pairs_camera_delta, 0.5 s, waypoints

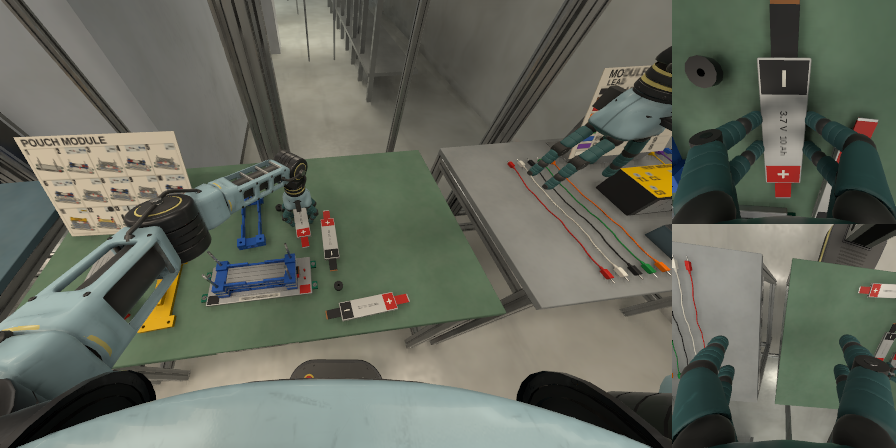R 439 -100 414, 0 58 82, -97 20 -14, 112, tips 19 -66 131, 19 66 131, -19 66 131, -19 -66 131. L -118 -21 758, 0 58 82, 98 -18 13, 41, tips 19 28 131, 19 -29 131, -19 -29 131, -19 28 131. Base. Head 0 54. Camera 620, 0 -58 -81

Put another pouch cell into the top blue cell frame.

R: position x=+0 y=+0 z=+0 rotation rx=+0.0 ry=+0.1 rz=+0.0 thumb thumb_x=+0 thumb_y=+0 thumb_z=+0 index index_x=+0 index_y=+0 index_z=+0 middle middle_x=+0 middle_y=+0 middle_z=+0 ring ring_x=+0 ring_y=+0 ring_z=+0 | L: position x=-6 y=-16 z=-53 rotation rx=+0.0 ry=-4.1 rz=-5.5 grip=-15 thumb thumb_x=+0 thumb_y=-12 thumb_z=-3 index index_x=+0 index_y=+21 index_z=-6 middle middle_x=+0 middle_y=+20 middle_z=-6 ring ring_x=+0 ring_y=-20 ring_z=-6 | base forward=+0 left=+0 turn_left=+0.0
